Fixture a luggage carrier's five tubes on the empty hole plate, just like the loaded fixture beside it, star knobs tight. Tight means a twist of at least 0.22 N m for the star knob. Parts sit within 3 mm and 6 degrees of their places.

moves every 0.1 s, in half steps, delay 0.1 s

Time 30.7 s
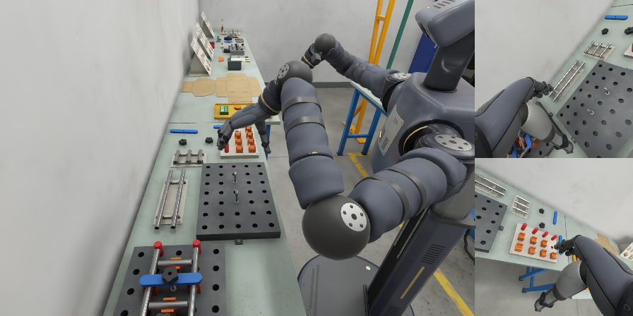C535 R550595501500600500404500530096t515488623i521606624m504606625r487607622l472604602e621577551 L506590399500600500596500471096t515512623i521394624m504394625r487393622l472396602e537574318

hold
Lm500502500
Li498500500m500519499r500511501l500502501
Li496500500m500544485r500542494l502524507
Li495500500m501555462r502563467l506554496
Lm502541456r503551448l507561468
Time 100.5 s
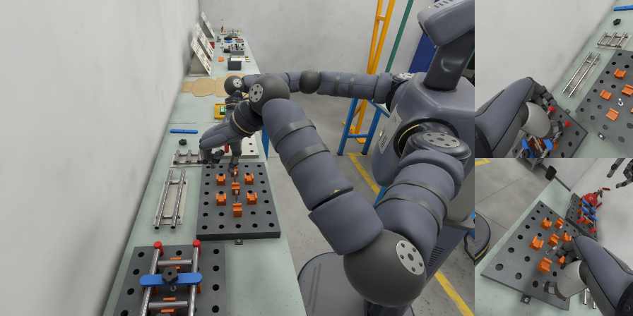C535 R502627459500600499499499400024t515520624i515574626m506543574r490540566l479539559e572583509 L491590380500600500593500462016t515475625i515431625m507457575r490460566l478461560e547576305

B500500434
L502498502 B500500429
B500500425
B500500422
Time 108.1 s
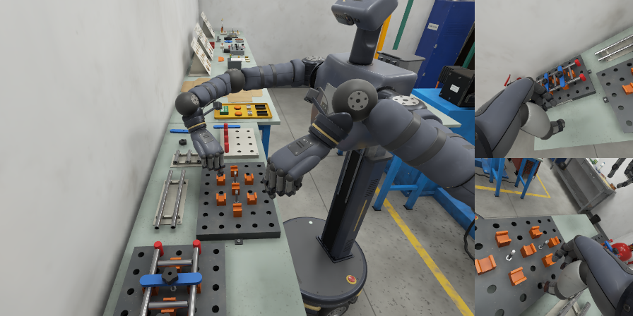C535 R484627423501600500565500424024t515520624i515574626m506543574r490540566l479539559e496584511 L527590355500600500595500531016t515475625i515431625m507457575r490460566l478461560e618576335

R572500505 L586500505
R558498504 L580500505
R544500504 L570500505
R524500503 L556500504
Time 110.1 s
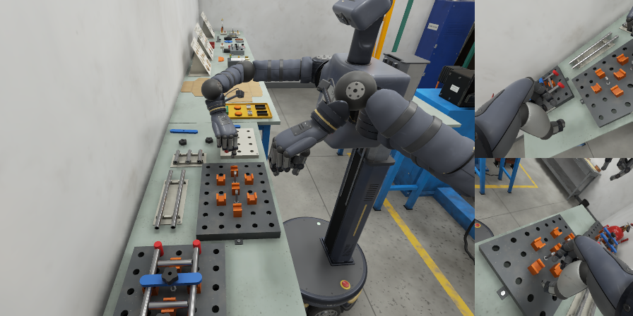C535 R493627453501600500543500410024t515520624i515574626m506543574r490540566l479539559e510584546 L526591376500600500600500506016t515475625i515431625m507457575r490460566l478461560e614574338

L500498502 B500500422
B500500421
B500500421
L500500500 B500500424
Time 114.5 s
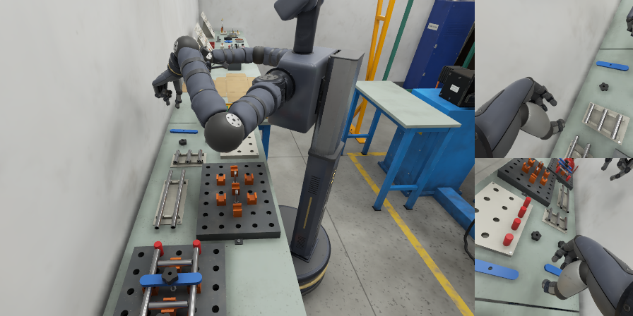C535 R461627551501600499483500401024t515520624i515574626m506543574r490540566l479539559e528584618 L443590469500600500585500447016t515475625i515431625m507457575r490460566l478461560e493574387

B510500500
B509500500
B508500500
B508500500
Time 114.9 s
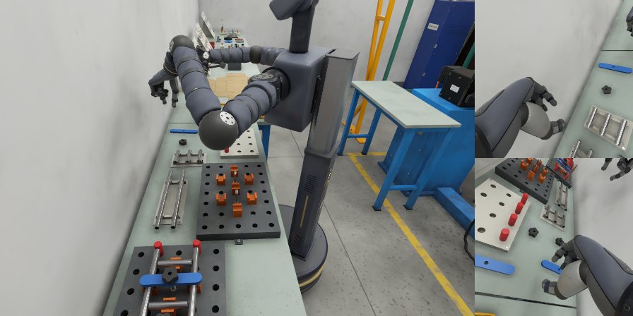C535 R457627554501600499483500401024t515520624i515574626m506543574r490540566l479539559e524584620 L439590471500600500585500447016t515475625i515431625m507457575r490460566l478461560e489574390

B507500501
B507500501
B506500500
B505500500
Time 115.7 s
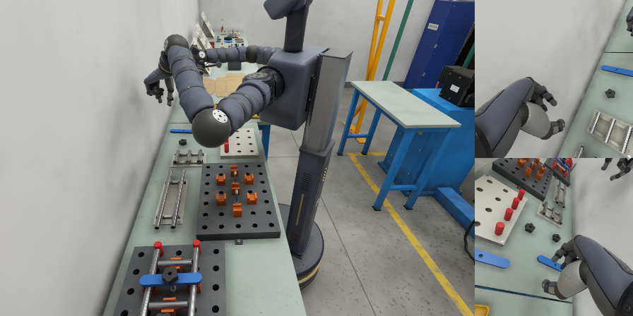C535 R453627556501600499483500401024t515520624i515574626m506543574r490540566l479539559e520584623 L435590473500600500585500447016t515475625i515431625m507457575r490460566l478461560e485574392

hold
hold
hold
hold
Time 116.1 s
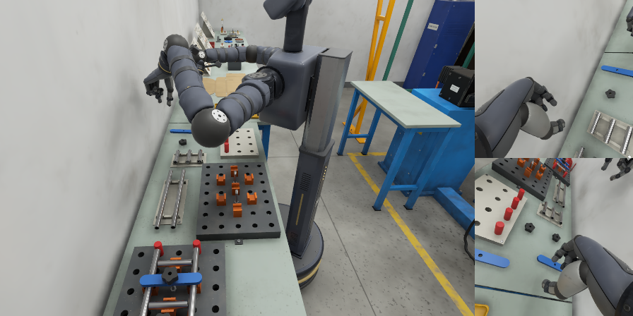C535 R453627556501600499483500401024t515520624i515574626m506543574r490540566l479539559e519584623 L435590474500600500585500447016t515475625i515431625m507457575r490460566l478461560e485574392

hold
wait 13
B495500500
B485500500
B472500500
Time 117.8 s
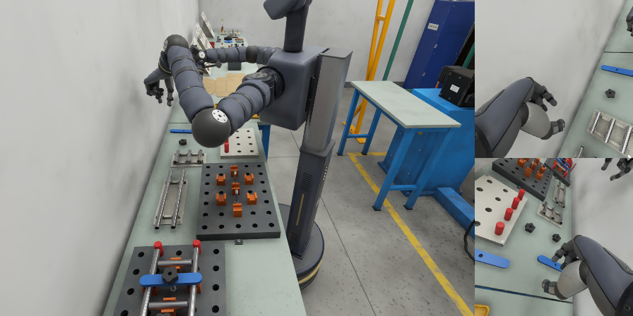C535 R453628556501600499483499401024t515520624i515574626m506543574r490540566l479539559e520584622 L435591473500600500585500447016t515475625i515431625m507457575r490460566l478461560e485574392

B460500500
B450500500
B443500500
B439500500
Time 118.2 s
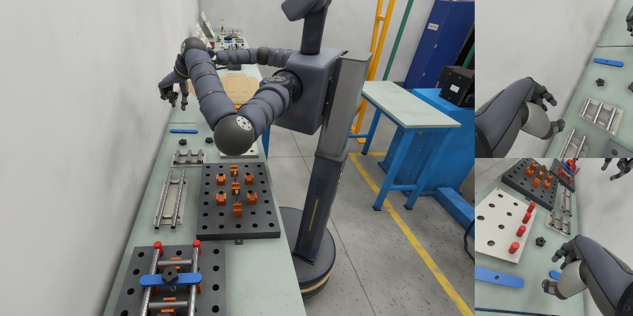C535 R470627546501600499483499401024t515520624i515574626m506543574r490540566l479539559e534584614 L452590463500600500585500447016t515475625i515431625m507457575r490460566l478461560e499574383

B438500500
B441500500
B447500501
B456500501
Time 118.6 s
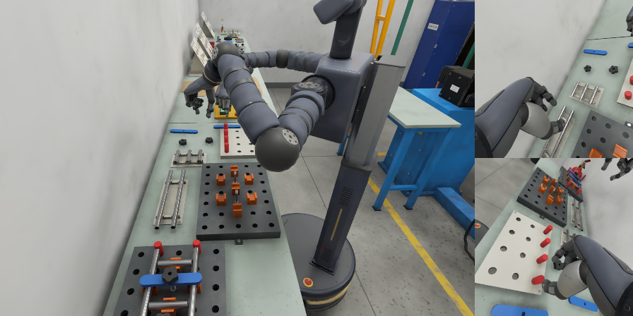C535 R492627532500600500483500401024t515520624i515574626m506543574r490540566l479539559e556584600 L475590449500600500585500447016t515475625i515431625m507457575r490460566l478461560e522574369

B467500500
B480500500
B493500501
B500500507
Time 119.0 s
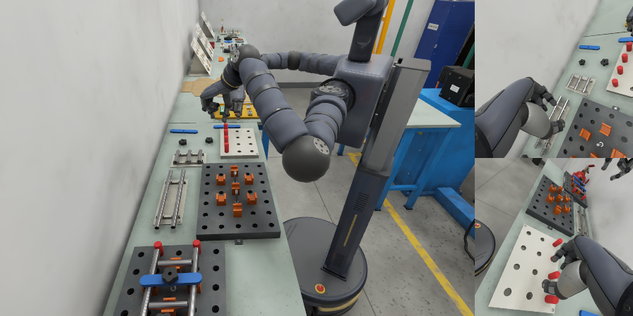C535 R503627525500600500483500401024t515520624i515574626m506543574r490540566l479539559e569584592 L486590442500600500585501447016t515475625i515431625m507457575r490460566l478461560e535574361

B501500517
B501500529
L504498494 B500500539
R502498494 B500500548
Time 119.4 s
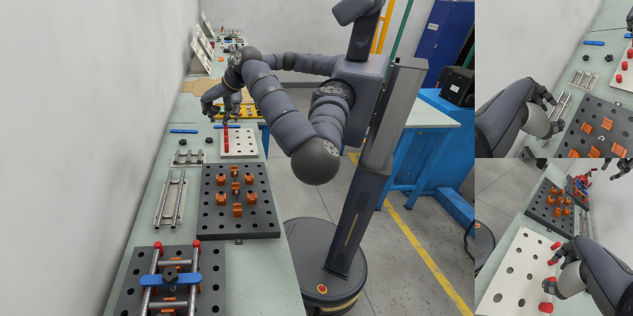C535 R499627519501600499489499401024t515520624i515574626m506543574r490540566l479539559e564584590 L487590435500600500588500453016t515475625i515431625m507457575r490460566l478461560e540574358

L502500496 B500500556
B500500563
B500500569
R502498498 B500500574
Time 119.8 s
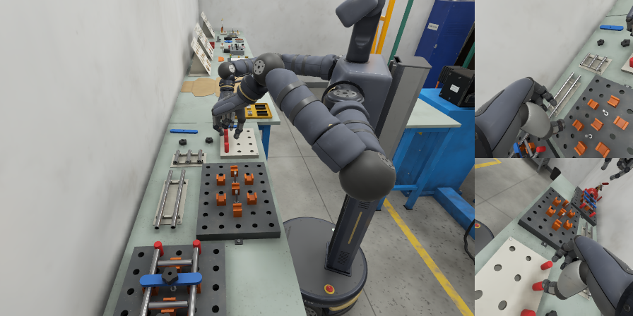C535 R493627498501600500507499400024t515520624i515574626m506543574r490540566l479539559e545584580 L496590413500600500595500469016t515475625i515431625m507457575r490460566l478461560e561574348

B500500577
B500500579
R500500500 B500500579
B500500578
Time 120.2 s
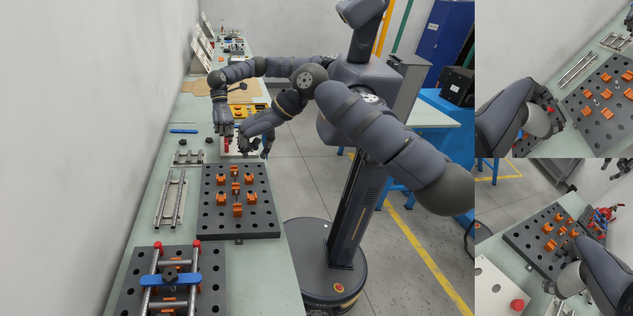C535 R492627469501600500530500405024t515520624i515574626m506543574r490540566l479539559e523584562 L514590388500600500600500492016t515475625i515431625m507457575r490460566l478461560e592574339

B500500575
B500500570
B500500564
B500500557
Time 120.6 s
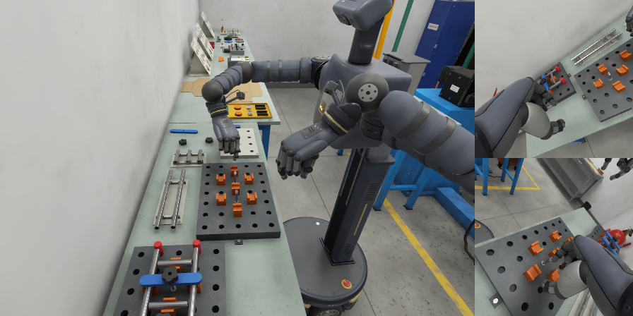C535 R496627443501600500551500414024t515520624i515574626m506543574r490540566l479539559e506584539 L536590368500600500599500514016t515475625i515431625m507457575r490460566l478461560e623574338

B500500549
B500500540
R498500502 L498500502 B500500530
R498500504 B500500520
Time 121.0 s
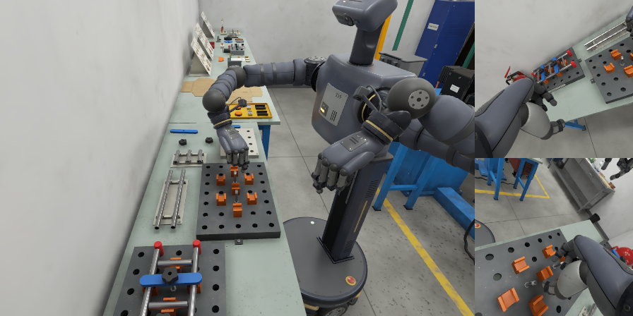C535 R502627427501600500562500422024t515520624i515574626m506543574r490540566l479539559e497584522 L552590359500600500596500528016t515475625i515431625m507457575r490460566l478461560e644574342

B500500509
L498498502
hold
hold
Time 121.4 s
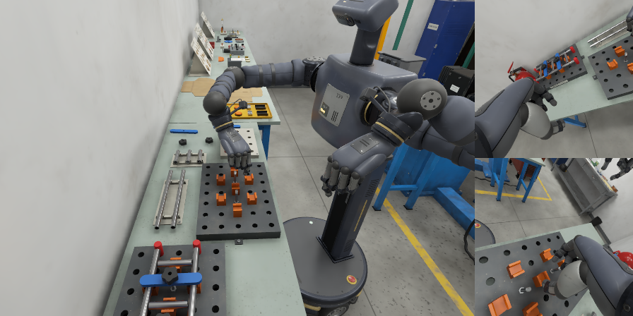C535 R503627424501600500564500423024t515520624i515574626m506543574r490540566l479539559e496584518 L555590357500600500595500531016t515475625i515431625m507457575r490460566l478461560e649574343

L500500500
hold
hold
R483500523500510500500t500493500i500506500
R464500547500520500500t500485500i500514500
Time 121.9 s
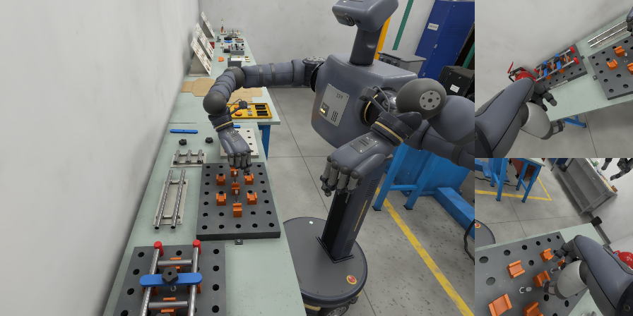C535 R503627425501600500564500423024t515520624i515574626m506543574r490540566l479539559e496584519 L554590357500600500595500531016t515475625i515431625m507457575r490460566l478461560e649574343

R452500566500528500500t500478500i500522500
R445502578500532500500t500476499i500523499e505494582
R441506580500534500500t500483499i500516498e511496586
R439506580500534500500t500491499e515496583
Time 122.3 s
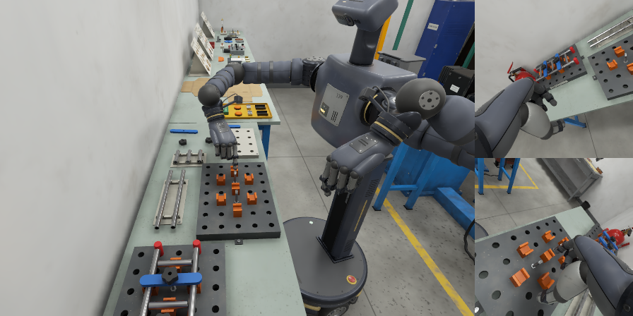C535 R491628440501600500545500411063t515494624i515600625m506543574r490540566l479539559e496584534 L554590358500600500595500530016t515475625i515431625m507457575r490460566l478461560e649574343

R441508580500532500500
R441510580500530500500
R441516578500528500500
R439518578502524502500
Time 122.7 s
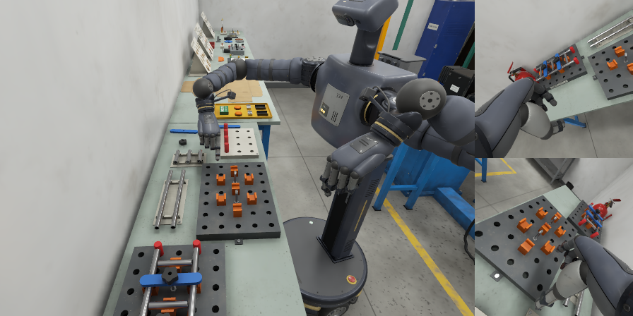C535 R478630457501600499523499403068t515489624i515602625m506543574r490540566l479539559e500584551 L554590357500600500595500531016t515475625i515431625m507457575r490460566l478461560e649574343

R441526578502520502500e522502549
R445534574500516500500e521506541
R454544562500512500500
R462550549
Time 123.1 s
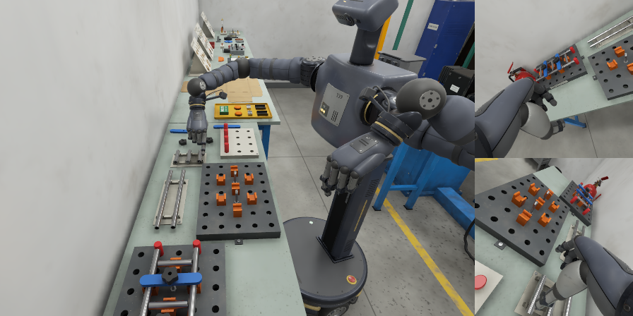C535 R466636474500600500508500400068t515489624i515602625m506543574r490540566l479539559e505585562 L554590357500600500595500531016t515475625i515431625m507457575r490460566l478461560e649573343

R477550529500502500500
R489542514
R498524504
R500508500
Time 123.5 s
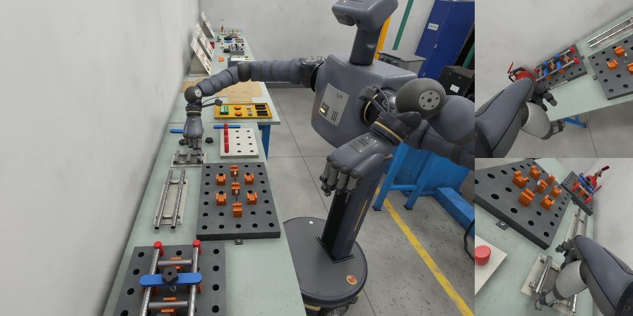C535 R461646479501600499506499400068t515489624i515602625m506543574r490540566l479539559e507590564 L554590357500600500595500531016t515475625i515431625m507457575r490460566l478461560e649574343

hold
hold
R502516502502500500500
R504530502502500502500t500501501i500501500
R502528500
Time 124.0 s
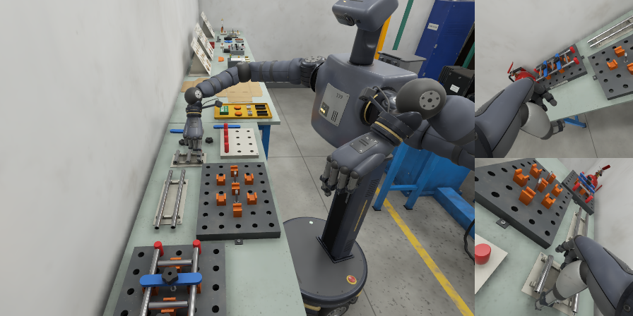C535 R462648479500600500507500400068t515489624i515602625m506543574r490540566l479539559e507591563 L554590357500600500595500531016t515475625i515431625m507457575r490460566l478461560e649573343

R500518500
hold
hold
Rt500505501i500495501
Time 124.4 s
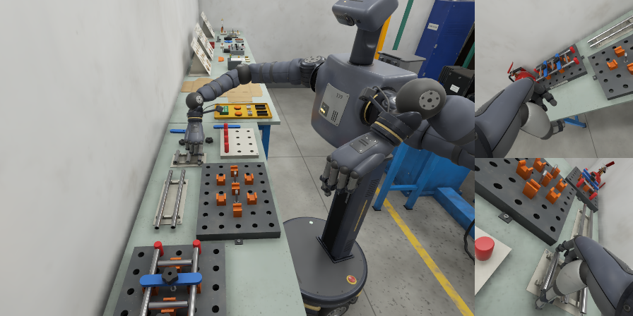C535 R462652479499600500507501400068t515490624i515602625m506543574r490540566l479539559e507593563 L554590357500600500595500531016t515475625i515431625m507457575r490460566l478461560e649574343

Rt500506501i500494501
R500500500i500494500
Ri500496500
Ri500497500
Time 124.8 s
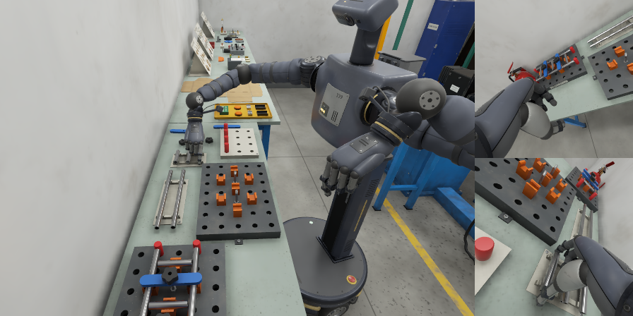C535 R462652479499600500507500400060t515495624i515596626m506543574r490540566l479539559e507593563 L554590357500600500595500531016t515475625i515431625m507457575r490460566l478461560e649574343

Ri500501500
Rt500498499i500497500
Rt500505501i500490500m500500498r500500498l500500499
Rt500512502i501484501m500500497r500500497l500500497
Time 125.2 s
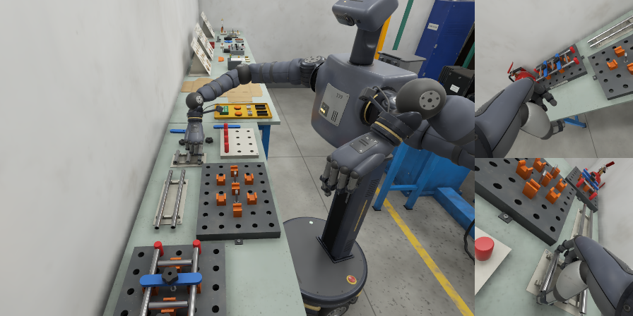C535 R462652479499600500507500400058t515497625i515594626m506543574r490540566l479539559e507593563 L554590357500600500595500531016t515475625i515431625m507457575r490460566l478461560e649574343

Rt500514502i501485501m500500497
R500496500t500515501i501486500m500500497r500500497l501501497
R500474500m500500497r500500497
R502448498500502500500m500500497l501501498e498472506
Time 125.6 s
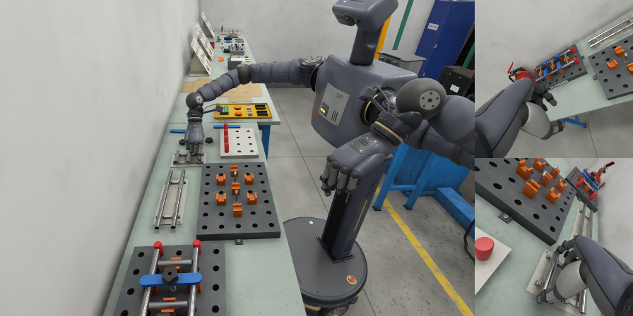C535 R462652479499600500507500400054t515498625i515590626m506543571r490540563l479540556e507593563 L554590357500600500595500531016t515475625i515431625m507457575r490460566l478461560e649574343

R506424488500506500500m500500497r500500497l500500498e496458506
R511412476500512500500
R519422461500522500500t501513501m500500497r500501497l500500498
R526444445500532500500
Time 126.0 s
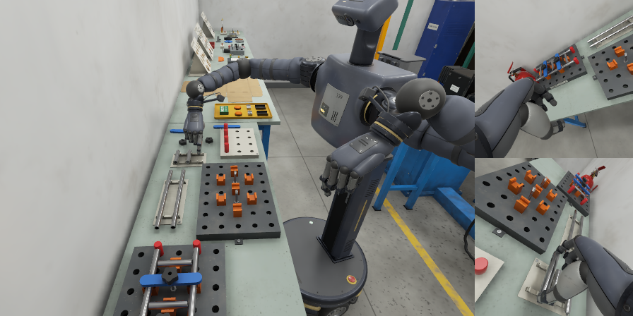C535 R463637477499600500502500400054t515498625i515590626m506543567r490540559l479540554e506586564 L554590358500600500595500531016t515475625i515431625m507457575r490460566l478461560e649574343

R530470437500536500500m500500497l500501498
R532486435500536500500m500501498r499501499
R532496435500536498500
R530498433498538500500
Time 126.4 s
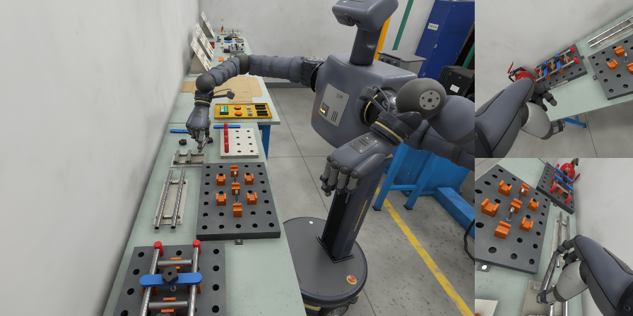C535 R469629464499600501477501403054t515498625i515590626m506544564r490541557l478541551e504580561 L554590357500600500595500531016t515475625i515431625m507457575r490460566l478461560e649574343

R530500433498538500500m500501499r500501499e480482453
R532500433500538500500
R532498435500538500500
R532500435498538500500
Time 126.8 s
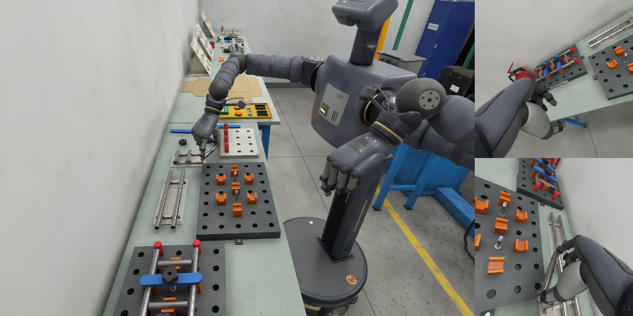C535 R476629449500600501450501413055t515498625i515590626m506545563r490542556l478541551e499577550 L554590358500600500595500531016t515475625i515431625m507457575r490460566l478461560e649574343

R530498435498538500500
R532500435500538500500
R532500433500538500500
R532500433500538500500e496494404
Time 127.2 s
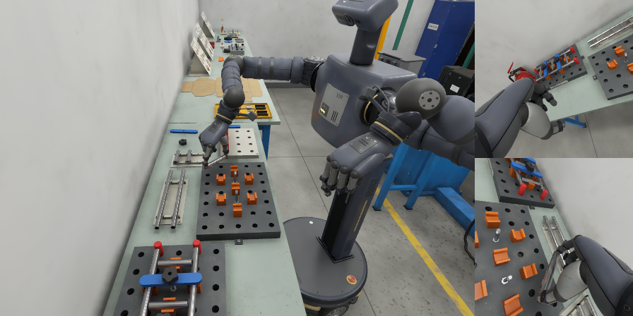C535 R483629435500600500428500431055t515498625i515590626m506545563r490542556l478541551e496577533 L554590358500600500595500531016t515475625i515431625m507457575r490460566l478461560e649574343

R530500435500538500500e502494404
R530498435500536500500e508498402
R532498435500536500500e516498399
R532500435500538500500e522498399
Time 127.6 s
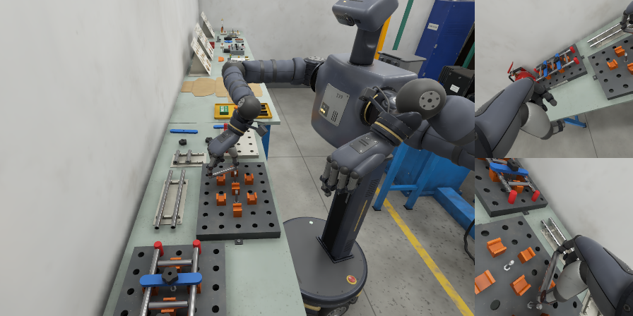C535 R490629421500600500411500454055t515498625i515590626m506545563r490542556l478541551e496577512 L554590357500600500595500531016t515475625i515431625m507457575r490460566l478461560e649573343

R532502435500538502500e530502401
R532502433500536502500e538504397
R532514433500532500500e544510404
R530524439500528500500
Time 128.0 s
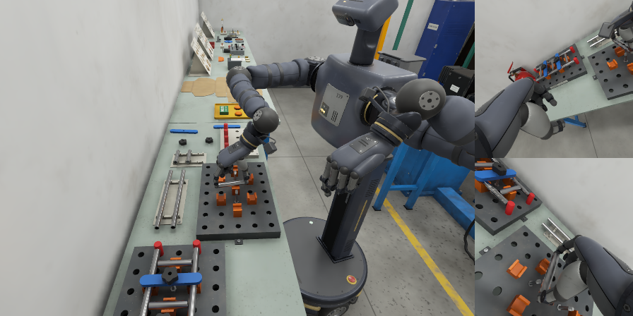C535 R497630406500600500402500480055t515498625i515590626m506545563r490542556l478541551e503577490 L554591357500600500595500531016t515475625i515431625m507457575r490460566l478461560e649574343

R520536459500516500500
R509540480500506500500e517532477
R502528496e506530494
Re502514498
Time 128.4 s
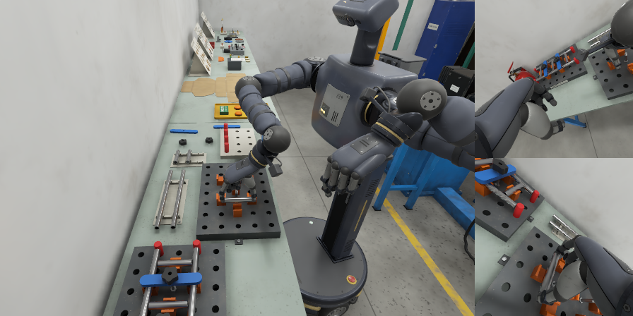C535 R501637397501600501400501494055t515498625i515590626m506545563r490542556l478541551e510582478 L555591357500600500595500531016t515475625i515431625m507457575r490460566l478461560e648574343

hold
hold
R498508500
R494518500
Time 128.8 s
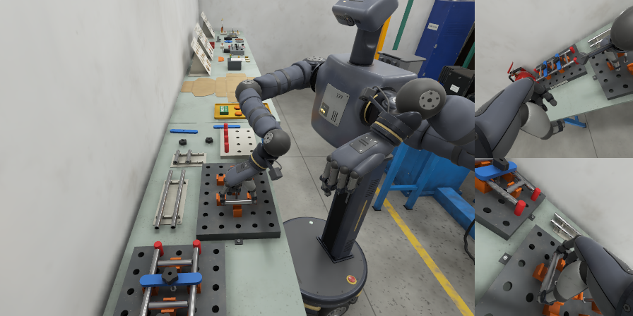C535 R502638397500600500400500494055t515498625i515590626m506545563r490542556l478541551e510584477 L554590357500600500595500530016t515475625i515431625m507457575r490460566l478461560e649574343

R496520500
R500518500e502520502
R502514500e502522502
R500510500t500510501i500489500e502520502
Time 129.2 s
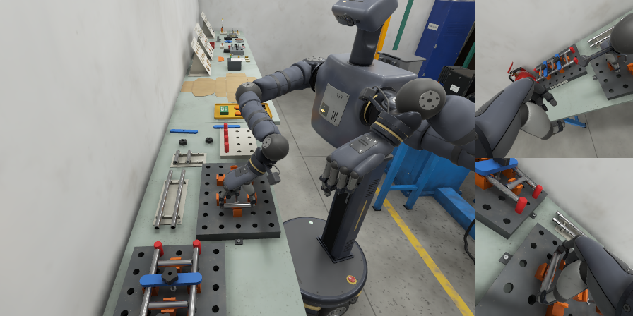C535 R501642396500600500400501494055t515498625i515590626m506545563r490542556l478541551e510587477 L554590357500600500595500531016t515475625i515431625m507457575r490460566l478461560e649574343

Rt500503500i500496500
Rt500499500i500501500
Rt500498500i500502500
Rt500497500i500503500
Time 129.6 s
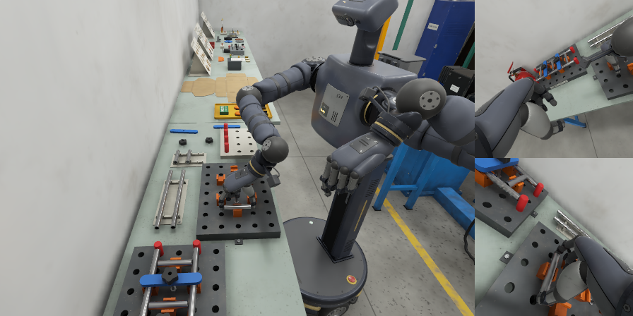C535 R501643396500600500400500494057t515497624i515591625m506545563r490542556l478541551e511589478 L554590357500600500595500531016t515475625i515431625m507457575r490460566l478461560e649574343

Rt500497500i500504500
Rt500494499i500512499m500499505r500500503l500500503
Rt500494499i500512499m500498507r500499504l500499503
Rm500499508r500498507l501498506
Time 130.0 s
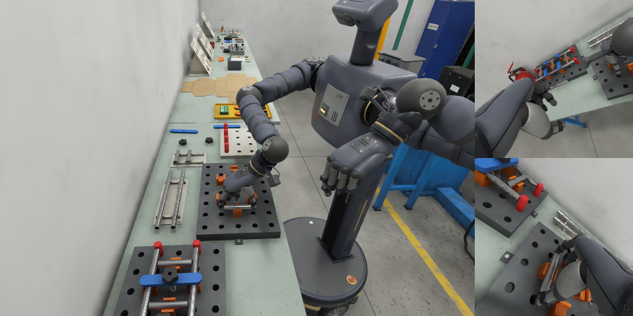C535 R501643396500600500400500494065t515492624i515598625m506545564r490542557l478541552e511589478 L554590357500600500595500531016t515475625i515431625m507457575r490460566l478461560e649574343

Rm500500506r500500504
Rm500500504r500500503l500500503
Rm500500503r500500502l500500502
Rl500500502
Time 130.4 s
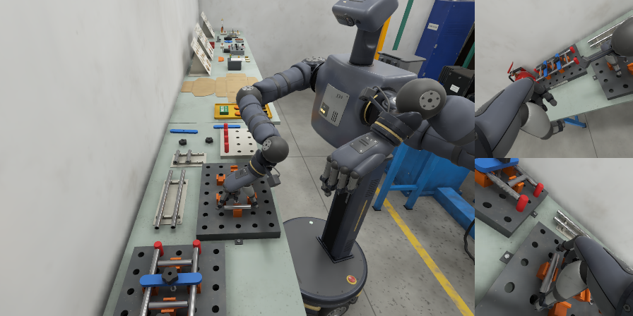C535 R501643396500600500400500494071t515488623i515604624m506543573r490541563l478540557e511589478 L554590357500600500595500531016t515475625i515431625m507457575r490460566l478461560e649574343

Rr500500502
Rr500500501
Rr500499501
Rr500499501
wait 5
R500496502
R498470504
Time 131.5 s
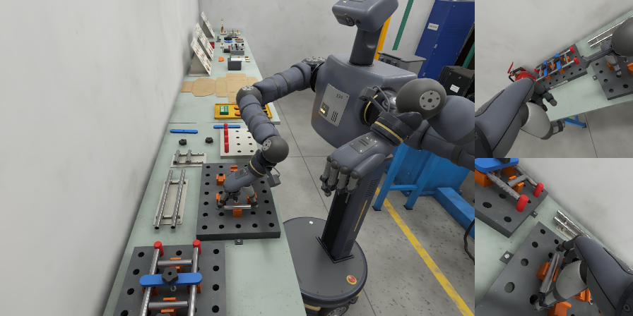C535 R501643396500600500400500494071t515488623i515604624m506543574r490540566l478540559e511589478 L554590357500600500595500531016t515475625i515431625m507457575r490460566l478461560e649574343

R494442510500498500500t500501501i500501500
R481438531500488500500
R468452555500476500500
R460472567500468500500
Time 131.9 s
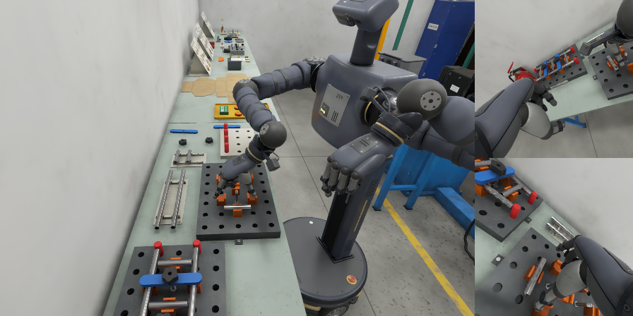C535 R498632401500600500401500488071t515489623i515605624m506543574r490540566l478540559e507585482 L555590357500600500595500531016t515475625i515431625m507457575r490460566l478461560e649574343

R460488567500464500500e458488601
R460496565500464500500e466492599
R462500563500464500500e474500599
R462500563500462500500e480498601
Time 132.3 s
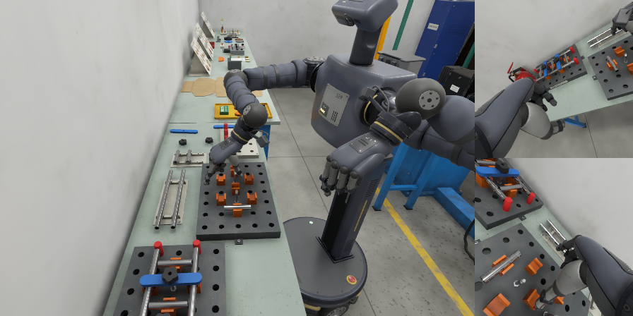C535 R489630415499600500408500462070t515489623i515605624m506543574r490540566l478540559e498582502 L554590358500600500595500531016t515475625i515431625m507457575r490460566l478461560e649574343

R460500565500462498500 Le500500500
R460500567500464498500
R462498565500464500500
R462502565500464500500
